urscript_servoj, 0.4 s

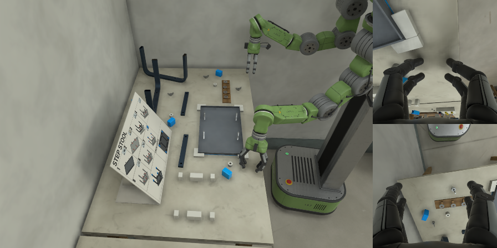R joints -6 -8 71 55 105 164 21, 509 -155 987, 0 0 -100, 0 100 0, 126, tips 18 -74 147, 18 74 147, -18 74 147, -18 -74 147. L joints 31 -2 41 67 22 -113 -7, 468 501 873, 7 33 -94, -98 18 0, 44, tips 18 30 146, 18 -30 146, -18 -30 146, -18 30 146. Torso joints 752. Base. Camera 569 1254 1874, 17 -68 -71, -98 -21 -4
servoj([-0.0984, -0.1372, 1.2346, 0.9650, 1.8382, 2.8691, 0.3658]) # right
rq_move(0) # right
set_thumb([0.018, -0.074, 0.147]) # right
set_index([0.018, 0.074, 0.147]) # right
set_middle([-0.018, 0.074, 0.147]) # right
set_ring([-0.018, -0.074, 0.147]) # right
servoj([0.5359, -0.0420, 0.7159, 1.1753, 0.3874, -1.9659, -0.1167]) # left
rq_move(166) # left
set_thumb([0.018, 0.030, 0.146]) # left
set_index([0.018, -0.030, 0.146]) # left
set_middle([-0.018, -0.030, 0.146]) # left
set_ring([-0.018, 0.030, 0.146]) # left
set_torso([0.752])
set_base([0.000, 0.000, 0.0000])

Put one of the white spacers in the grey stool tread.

servoj([0.5325, -0.0353, 0.7410, 1.1743, 0.4091, -2.0070, -0.1089]) # left
set_thumb([0.018, 0.030, 0.147]) # left
